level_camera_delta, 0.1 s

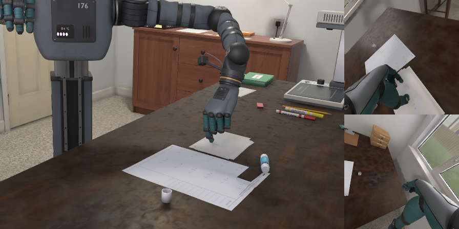R -279 90 823, 0 100 0, 28 0 -96, 96, tips 15 -12 123, 21 106 124, 4 106 125, -13 107 122, -28 104 102. L 142 384 1057, 15 97 19, 57 -24 79, 21, tips 15 -22 125, 15 -72 126, 6 -44 74, -10 -40 66, -22 -39 59. Camera 420, 2 30 95, 100 -6 0

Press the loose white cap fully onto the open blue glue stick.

R500500500500500500500 L499492498489492506501t500500500i500500500m500500500r500500500l500500500
